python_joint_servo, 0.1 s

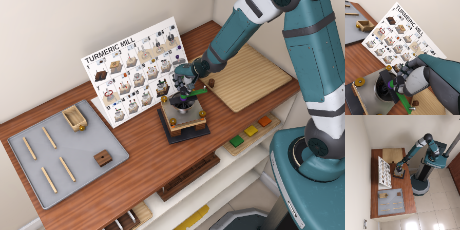R joints 59 29 127 -12 1, 322 -414 189, 0 1 -100, 50 -87 -1, 21, tips 15 28 125, 24 65 125, 6 64 125. Torso joints 861. Base. Camera 485 351 1029, -10 -61 -78, -99 17 -1
arm.servo_j([1.038, 0.500, 2.213, -0.212, 0.012])
arm.gripper.move(0.021)
arm.move_thumb(0.015, 0.028, 0.125)
arm.move_index(0.024, 0.065, 0.125)
arm.move_middle(0.006, 0.064, 0.125)
torso.move(0.861)
base.move(0.000, 0.000, 0.000)

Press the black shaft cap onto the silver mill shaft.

arm.servo_j([1.037, 0.499, 2.213, -0.210, 0.012])
arm.gripper.move(0.006)
arm.move_thumb(0.016, 0.042, 0.121)
arm.move_index(0.023, 0.056, 0.123)
arm.move_middle(0.006, 0.058, 0.123)
